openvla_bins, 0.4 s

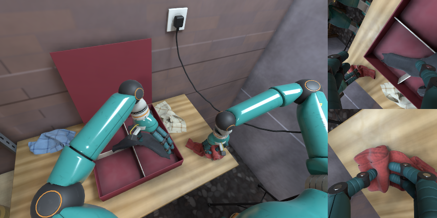R 237 195 762, 5 64 76, -100 8 0, 20, tips 0 -18 143, 12 19 145, -12 19 144. L -36 130 601, 25 76 60, -84 -14 53, 120, tips 0 70 145, 12 -68 146, -12 -67 146. Base. Camera 1447, 8 -65 -75

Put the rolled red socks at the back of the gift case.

130 128 128 127 126 130 15 128 131 128 128 125 128 128 126 128 128 128 128 128 128 128 243 128 128 128 128 128 128 128 128 128 128 128 128
